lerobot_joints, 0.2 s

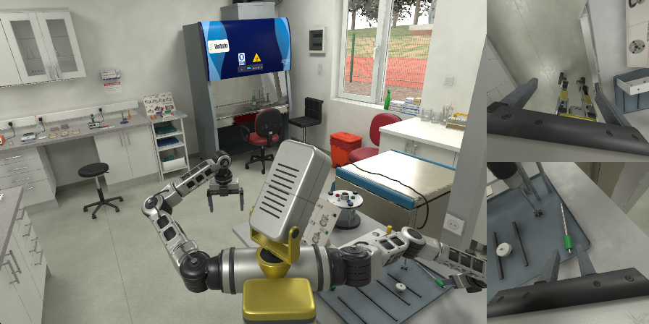R joints 73 50 121 55 125 93 54, 296 -693 64, 65 15 -74, 22 -97 0, 32. L joints 107 39 -74 99 -71 114 -115, 407 165 373, 0 0 -100, 0 -100 0, 110. Torso joints 489. Base. Camera -626 30 1004, 92 5 -39, 3 -100 -7
{"right_j1.pos": 72.9, "right_j2.pos": 49.5, "right_j3.pos": 120.6, "right_j4.pos": 54.6, "right_j5.pos": 124.8, "right_j6.pos": 92.9, "right_j7.pos": 54.3, "right_grip.pos": 29, "left_j1.pos": 107.1, "left_j2.pos": 39.0, "left_j3.pos": -73.9, "left_j4.pos": 98.5, "left_j5.pos": -71.4, "left_j6.pos": 113.8, "left_j7.pos": -114.5, "left_grip.pos": 100, "t1.pos": 488.7, "forward.pos": 0.0, "left.pos": 0.0, "turn_left.pos": 0.0}

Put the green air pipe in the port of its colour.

{"right_j1.pos": 71.8, "right_j2.pos": 49.1, "right_j3.pos": 122.1, "right_j4.pos": 53.1, "right_j5.pos": 125.1, "right_j6.pos": 91.2, "right_j7.pos": 55.0, "right_grip.pos": 29, "left_j1.pos": 107.1, "left_j2.pos": 38.9, "left_j3.pos": -73.9, "left_j4.pos": 98.4, "left_j5.pos": -71.4, "left_j6.pos": 113.8, "left_j7.pos": -114.5, "left_grip.pos": 100, "t1.pos": 488.6, "forward.pos": 0.0, "left.pos": 0.0, "turn_left.pos": 0.0}
